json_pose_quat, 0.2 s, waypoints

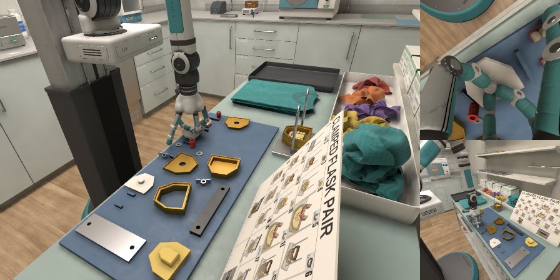R 391 -55 31, 0 0 -100, 100 -10 0, 14, tips 0 -13 132, 96 -31 142, 9 12 132, -10 12 132, -98 -32 141. Base. Camera 739 -759 496, -31 78 -54, 94 35 -4
{"arm": {"position": [0.391, -0.055, 0.031], "rotation": [0.002, 0.741, 0.671, -0.001], "gripper": 0.014, "thumb": [0.000, -0.013, 0.132], "index": [0.096, -0.031, 0.142], "middle": [0.009, 0.012, 0.132], "ring": [-0.010, 0.012, 0.132], "little": [-0.098, -0.032, 0.141]}, "base": [0.000, 0.000, 0.000]}

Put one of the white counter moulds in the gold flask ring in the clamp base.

{"arm": {"position": [0.390, -0.055, 0.054], "rotation": [0.001, 0.743, 0.669, -0.001], "gripper": 0.000, "thumb": [0.000, -0.007, 0.127], "index": [0.090, -0.029, 0.145], "middle": [0.004, 0.007, 0.128], "ring": [-0.004, 0.007, 0.128], "little": [-0.093, -0.031, 0.144]}, "base": [0.001, 0.000, 0.000]}
